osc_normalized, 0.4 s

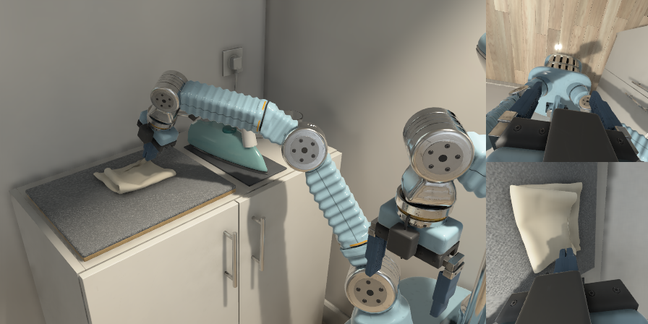R 297 -744 873, 3 -48 -88, 7 -87 48, 1. L 312 -20 957, 0 0 -100, 0 -100 0, 94. Camera 816 200 1428, -58 -66 -48, -75 66 0

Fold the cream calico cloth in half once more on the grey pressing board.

[-0.019, -0.092, -0.097, -0.005, -0.004, 0.000, 0.88, 0.000, 0.000, 0.000, 0.000, 0.000, 0.000, -1.00]
